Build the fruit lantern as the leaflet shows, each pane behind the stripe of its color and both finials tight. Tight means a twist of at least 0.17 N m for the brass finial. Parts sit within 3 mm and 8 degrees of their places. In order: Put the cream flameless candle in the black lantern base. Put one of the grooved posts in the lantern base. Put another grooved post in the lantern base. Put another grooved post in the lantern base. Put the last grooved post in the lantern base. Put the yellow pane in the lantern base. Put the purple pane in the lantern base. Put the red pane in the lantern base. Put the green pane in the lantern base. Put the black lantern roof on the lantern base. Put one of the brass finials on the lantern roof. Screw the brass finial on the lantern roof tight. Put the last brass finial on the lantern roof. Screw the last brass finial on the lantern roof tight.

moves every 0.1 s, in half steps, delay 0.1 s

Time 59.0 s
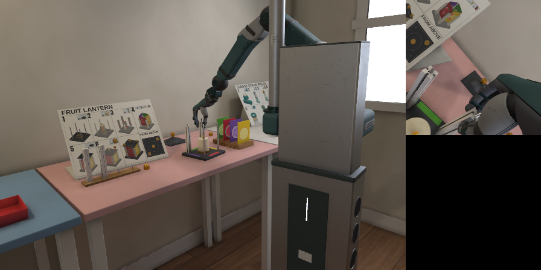C514 R493575613500600502423498563020t516528625i521563626m504563626e567462555

hold
Rt499500499
Ri500500499
R502492499i500499500
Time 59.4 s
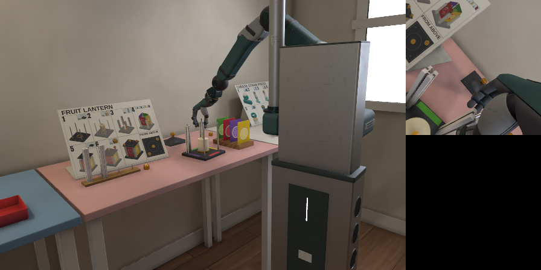C514 R493575614500600502423498563035t515522624i521572626m504572626e567462555

R500456500m500500499
R497420499500500500500
R482412491497500499500
R469430484496498500500
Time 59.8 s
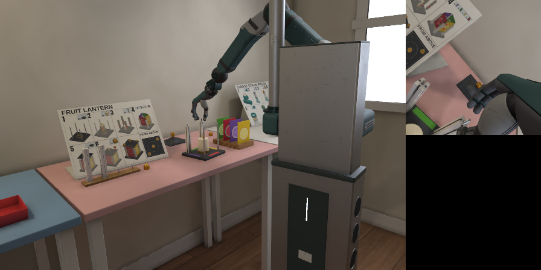C514 R493564613499600502423498563034t515522624i521571626m504571625e570458553

R476462488
R491486496
hold
hold
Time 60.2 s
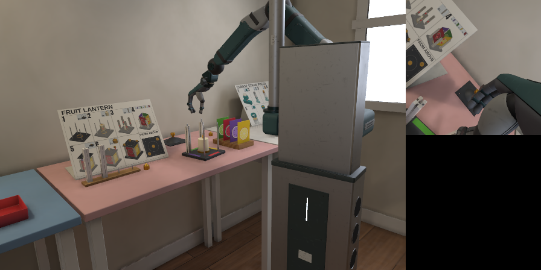C514 R489556611500600500422499563034t515522624i521571626m504571625e571456550

hold
B497500500
B490500499
B482500497
B475500495
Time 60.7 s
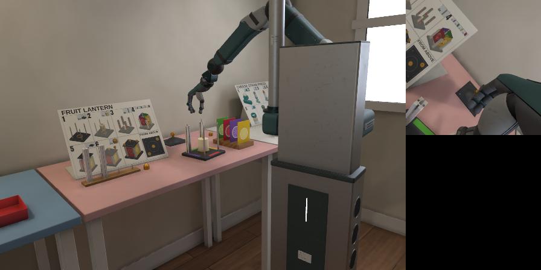C514 R487557610499600500422499563034t515522624i521571626m504571625e569456547

B468500494
B461500493
B455500492
B449500491
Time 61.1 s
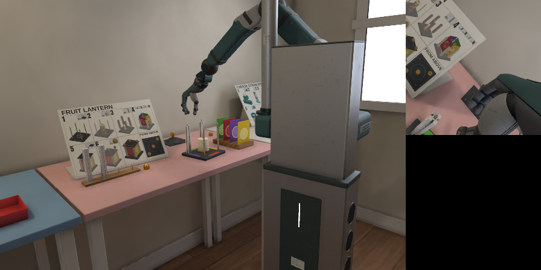C514 R481557602499600500423499564034t515522624i521571626m504571625e562456539

B444501490
B439501489
B435501490
B432501490
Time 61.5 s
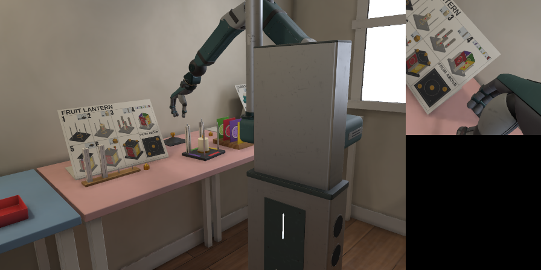C514 R468557589499600500425499566034t515522624i521571626m504571625e547456523

B430501489
R500500500 B428501489
B427501489
B426501489
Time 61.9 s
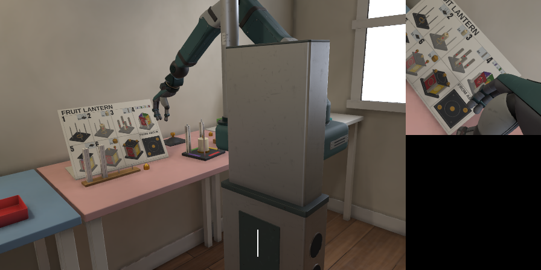C514 R448557569500600500428499569034t515522624i521571626m504571625e522456499

B427501489
B428501488
B430501489
B433501490
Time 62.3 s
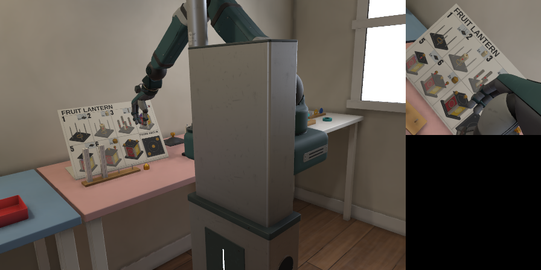C514 R431557554500600500430499571034t515522624i521571626m504571625e506456484

B437500490
B441500491
B446500490
B452500491
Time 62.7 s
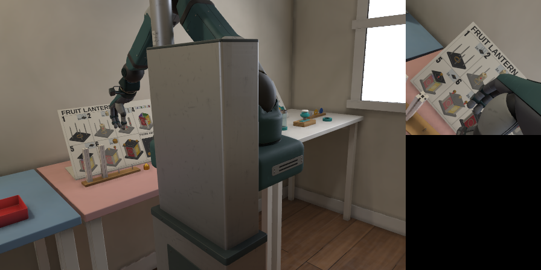C514 R413557539500600500432499573034t515522624i521571626m504571625e486456467

B457500492
B463500493
B470500494
B478500496
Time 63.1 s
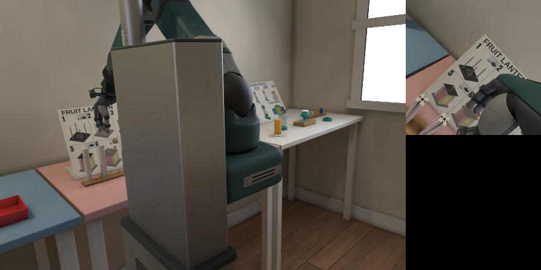C514 R402557530500600500434499575034t515522624i521571626m504571625e473456456

B485500498
B492500499
hold
hold
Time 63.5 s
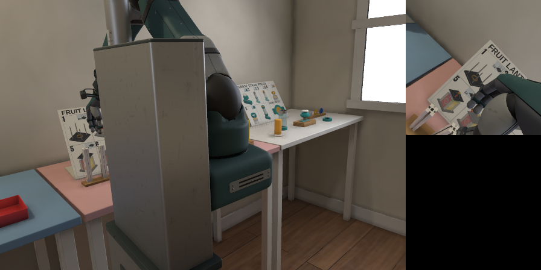C514 R397557526500600500434499575034t515522624i521571626m504571625e467456451

hold
hold
R500504500
R504532503
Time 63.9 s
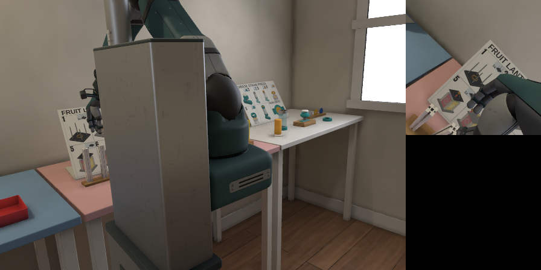C514 R397557526500600500434499575034t515522624i521571626m504571625e467456451

R507562505500502500500
R506576503
R503574501
R502550499500500500500
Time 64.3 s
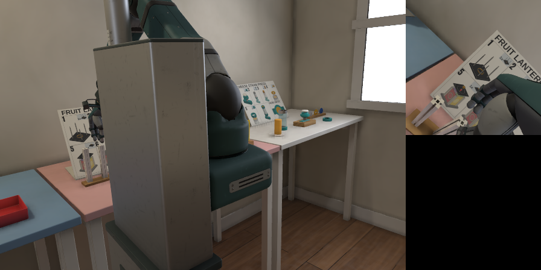C514 R398569527500600500435500576034t515522624i521571626m504571625e464462456

R502524499
R502510499
R502506499
R500504500
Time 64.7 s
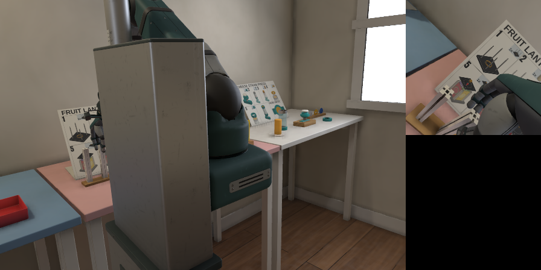C514 R398575527500600500435500576034t515522624i521571626m504571625e463464458

hold
hold
hold
Rt500504500i500493499m500496500
hold
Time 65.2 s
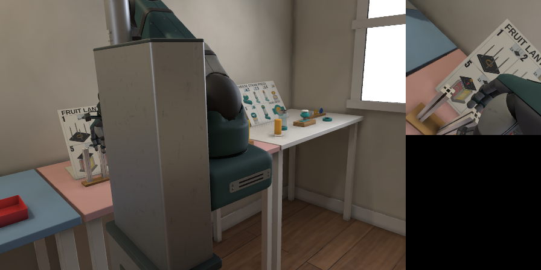C514 R398575527500600500435500576034t515522624i521571626m504571625e463464458

Ri500494500m500496501
Rt500503500i500496500m500496500
Rt500503500i500496500m500495500
Rt500503500i500495500m500495500
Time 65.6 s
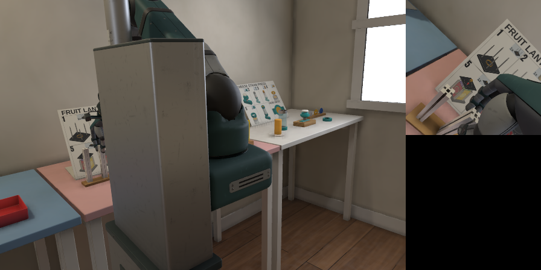C514 R398575527500600500435500576023t515526624i521563625m504566625e463464458

Rt500504500i500496500m500495500
Ri500495500m500495500
Rt500499500i500499500m500495500
Rm500495500
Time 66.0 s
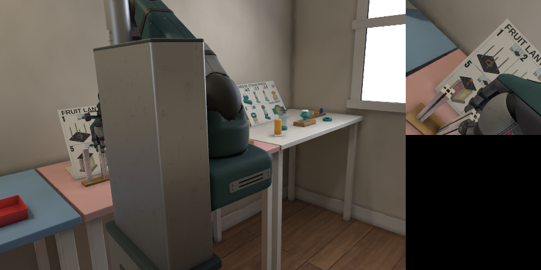C514 R398575527500600500435500576016t515529624i521559626m504560626e463464458

Rt500503499i500497499m500500499
Rt501508499i500495499m500500499
Ri500496499
hold
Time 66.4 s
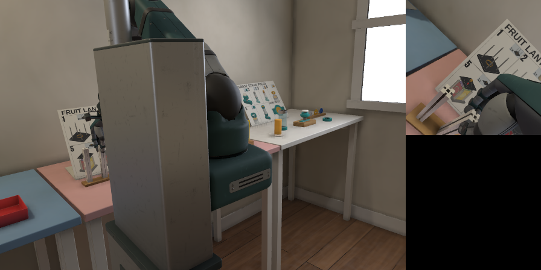C514 R398575527500600500435500576015t515529624i521558626m504559625e463464458

Rt500505499
hold
R500498500
R500494500
R500490500
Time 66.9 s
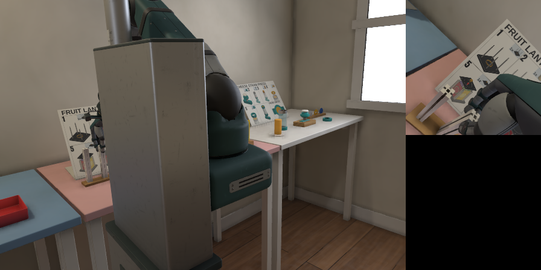C514 R398575527500600500435500576015t515529624i521558626m504559625e463464458

R500472500
R500444500
R502420499
R502406499
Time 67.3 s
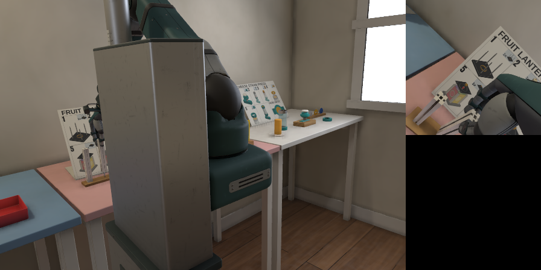C514 R398567527500600500435500576015t515529624i521558626m504559625e464461456

R502402499
R500400500
R503402496
R508404489
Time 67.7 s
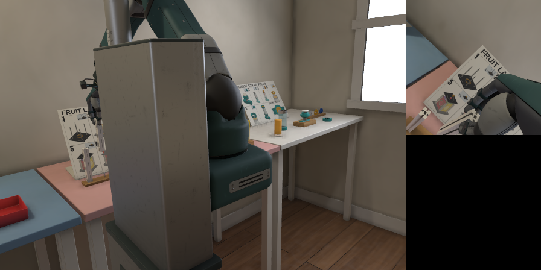C514 R398546527500600500435499576015t515529624i521558626m504559625e470453449

R526426471
R545458447
R560484433
R564498428
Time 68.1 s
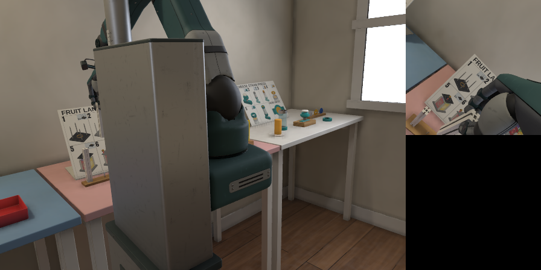C514 R405533519499600501435499576015t515529624i521558626m504559625e478445440

R559502436
R546502449
R530502466
hold
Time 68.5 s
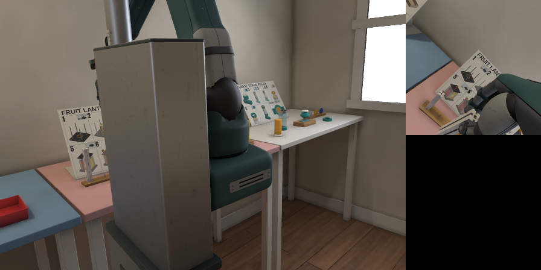C514 R416533506499600501435499576015t515529624i521558626m504559625e487438429

hold
hold
hold
R502500499
B504500500
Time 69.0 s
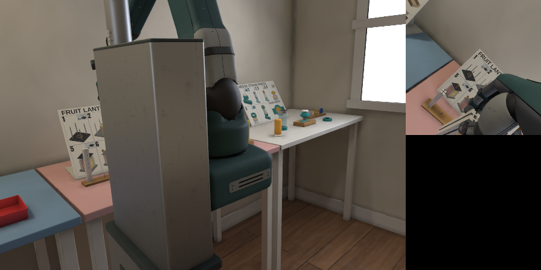C514 R417533506500600500435500576015t515529624i521558626m504559625e489438428

B512500501
B521500503
B530500504
B538500505
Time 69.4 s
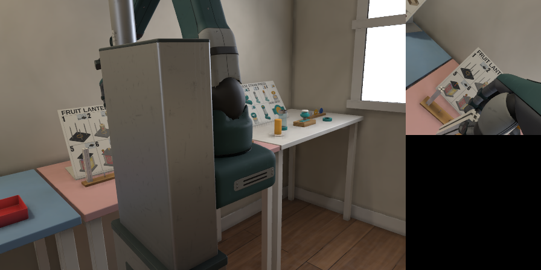C514 R420534508500600500435500576015t515529624i521558626m504559625e492438431

B545500506
B551500508
B557501508
B563501509
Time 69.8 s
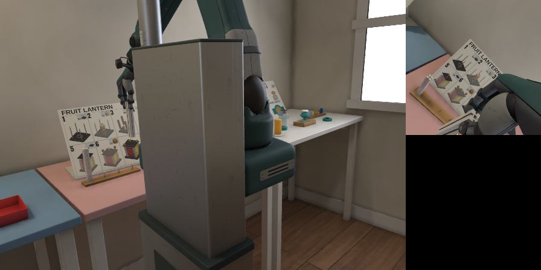C514 R433534518500600500433500575015t515529624i521558626m504559625e506438442

B567501507
B569500507
B571501508
B571501510
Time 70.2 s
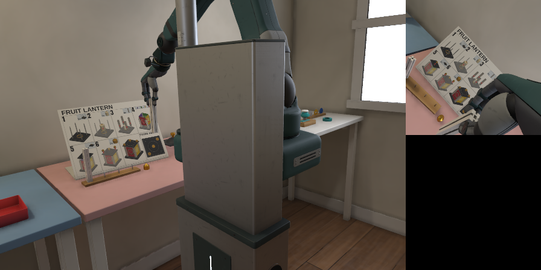C514 R453534535500600500432500573015t515529624i521558626m504559625e527438460

B571501509
B570500508
B567501508
B563501508
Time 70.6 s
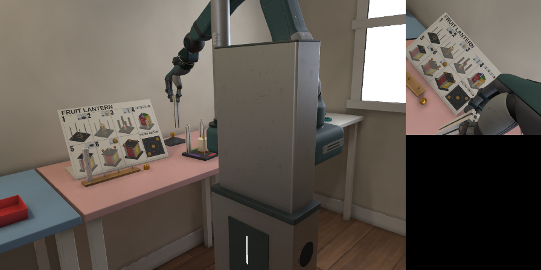C514 R475534554500600500429500571015t515529624i521558626m504559625e554438484

B558500507
B552500505
B546500506
Rt501506499i499495499 B539500506
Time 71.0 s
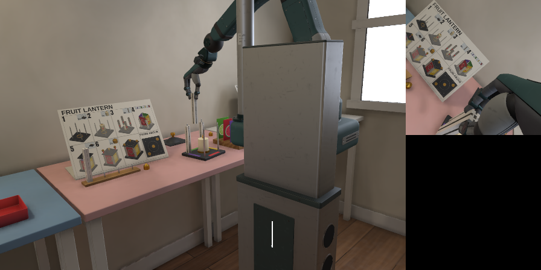C514 R489534568500600500428500570015t515529624i521558626m504559625e567438496

B531500505
B522500503
B514500502
hold
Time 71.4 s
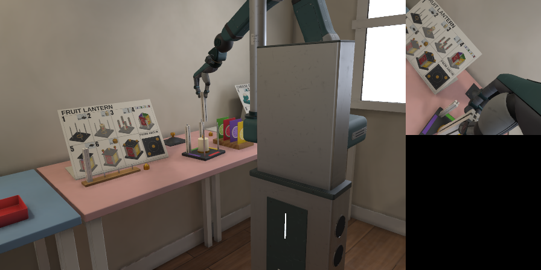C514 R498534576500600500427500569015t515529625i521558626m504559625e577438506

hold
hold
hold
hold
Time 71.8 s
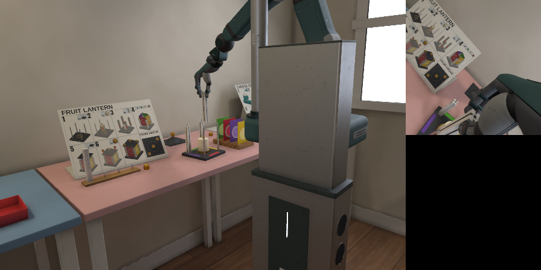C514 R498534576500600500427500568015t515529625i521558626m504559625e578438507

hold
hold
R490504507498502501500
R482508514497506504500
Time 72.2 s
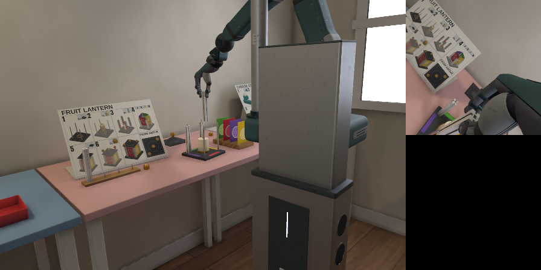C514 R498534576500600500427500568015t515529625i521558626m504559625e578438507

R486512512
R496510505
R502506499
R502504499
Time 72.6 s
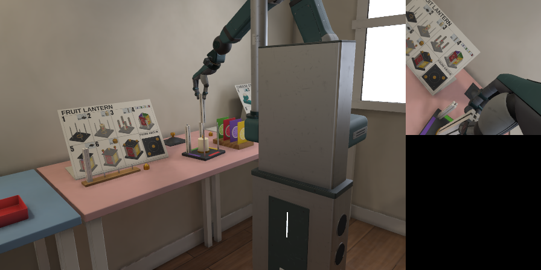C514 R496536578498600499429499570015t515529625i521558626m504559625e575439509

hold
hold
hold
hold
hold
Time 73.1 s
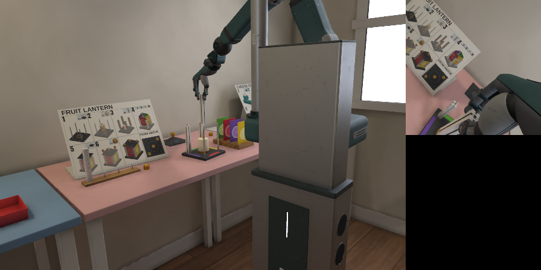C514 R496536578498600499429499570015t515529625i521558626m504559625e575439509

R500502500
R500506500499500498500
R500508500
R500508500
R499510498
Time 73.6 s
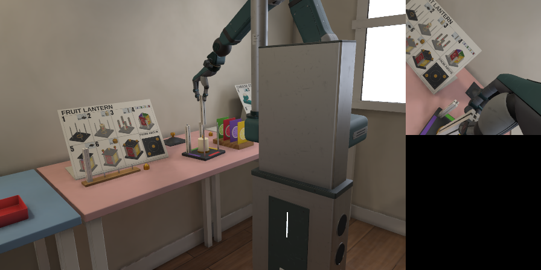C514 R496538579499600498429500570015t515529625i521558626m504559625e574440510

R499510498
hold
hold
hold
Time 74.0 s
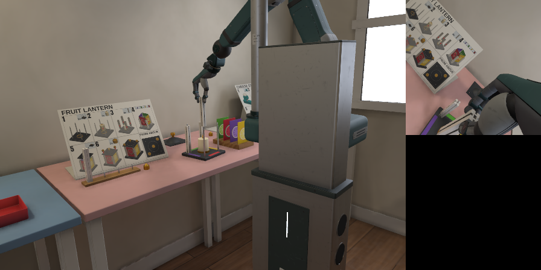C514 R496539578499600498429500570015t515529625i521558626m504559625e574440511

R500508500
R500518500
R502532499
R502544499
R500554500
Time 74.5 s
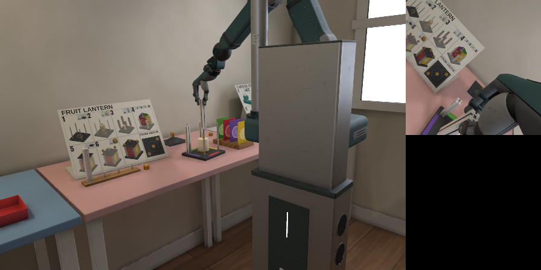C514 R496544578499600498429500570015t515529625i521558626m504559625e571441513

R500560500
R502564499
R502568499
R502570499
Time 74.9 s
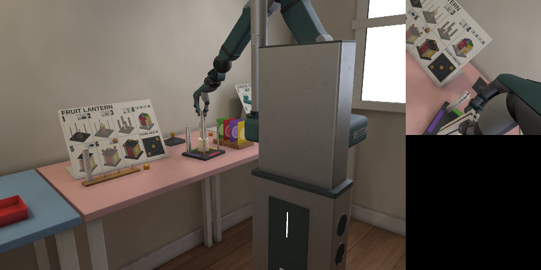C514 R496556578499600498429500570015t515529625i521558626m504559625e567444517

R502570499
R502556499
R502542499
R502526499
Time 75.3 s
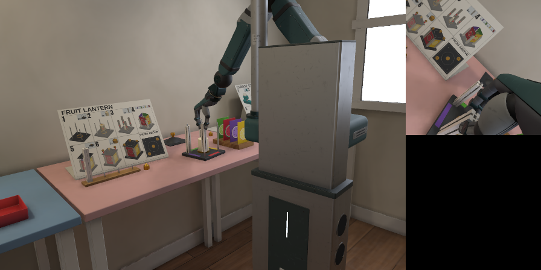C514 R496571578499600498429500570015t515529625i521558626m504560625e559451524

R500514500
R500506500
R502504499
hold
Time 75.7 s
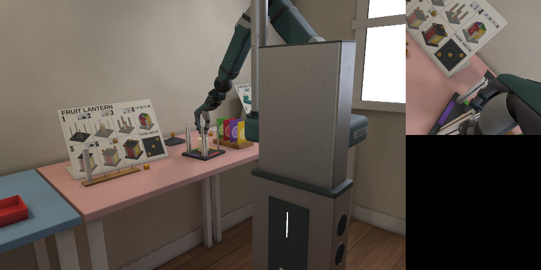C514 R496574578499600499429500570015t515529625i521558626m504560625e558452525

hold
Rt501504499i500496498m500499500
Rt500501500i500499500
Rt500499500i500501500m500501500
Rt500497500i500503500m500503500
Rt500495500i500505500m500505500
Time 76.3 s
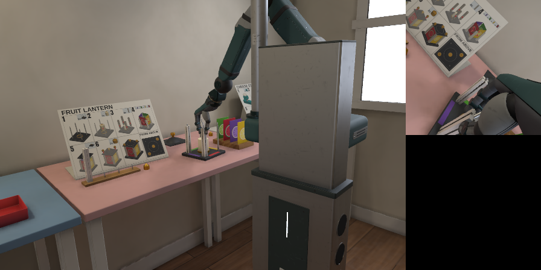C514 R496574578499600499429500570017t515528625i521560626m504561626e558452525

Rt500491500i500514499m500511500
Rt500495500i500511499m500509500
Ri500507499
Rt500501500i500501500
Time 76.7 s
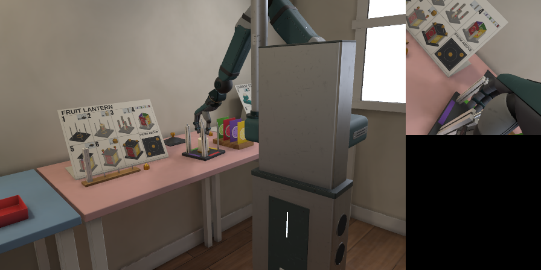C514 R496574578499600499429500570035t515521625i521572625m504571626e558452525

hold
R499496498
R499476498
R500450500
R499426503
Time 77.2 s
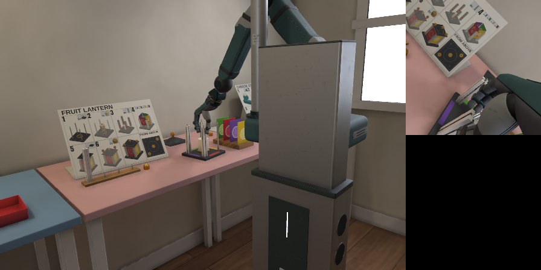C514 R496573578499600498429500570034t515522625i521572626m504572626e559451524

R495416512
R484438540500502500500
R476468571500506500500
R472492589500508500500
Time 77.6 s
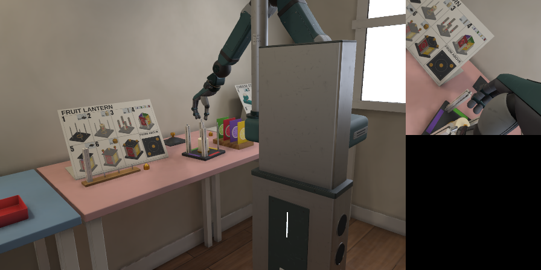C514 R494557582499600499429500571034t515522625i521572626m504572626e565446520

R473500595502506499500
R477502595502506499500
R480500592502506499500
R486502577502506499500
